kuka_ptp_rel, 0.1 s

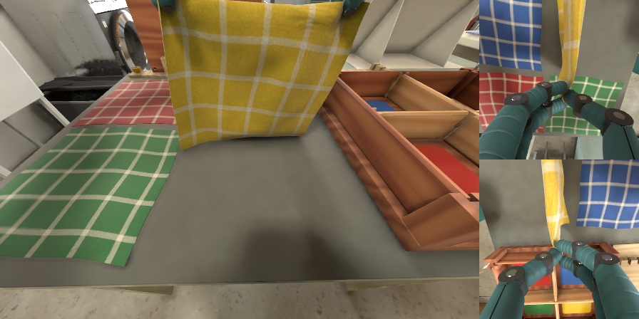R joints 113 59 -90 107 -73 79 -112, 436 -123 211, 0 0 -100, 100 2 0, 0, tips 0 -5 145, 12 5 146, -12 7 147. L joints 109 51 -82 103 -76 84 -105, 441 78 211, 0 0 -100, -100 -2 0, 0, tips 0 13 143, 12 2 144, -12 3 144. Torso joints 470. Base. Head 0 48. Camera 186 0 219, 67 0 -74, 0 -100 0

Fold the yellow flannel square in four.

R: PTP_REL {A1 -0.33, A2 0.33, A3 -0.12, A4 1.83, A5 -0.64, A6 -0.64, A7 1.41}
L: PTP_REL {A1 -0.40, A2 0.28, A3 -0.15, A4 1.72, A5 -0.53, A6 -0.59, A7 1.31}
